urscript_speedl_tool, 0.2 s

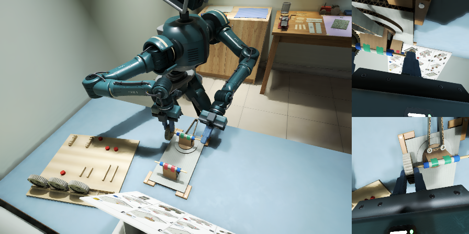R -82 617 579, 0 100 0, 92 0 -40, 18. L 61 643 519, -47 46 -75, 85 0 -53, 0. Base. Camera 712, -6 69 72, 100 9 0

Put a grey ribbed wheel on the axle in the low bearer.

speedl(in_tool([-0.003, 0.018, 0.000, 0.00, 0.00, 0.00]), a=5) # right
rq_move(232) # right
speedl(in_tool([0.000, 0.000, 0.000, 0.00, 0.00, 0.00]), a=5) # left
rq_move(255) # left
set_base([0.000, 0.000, 0.00])
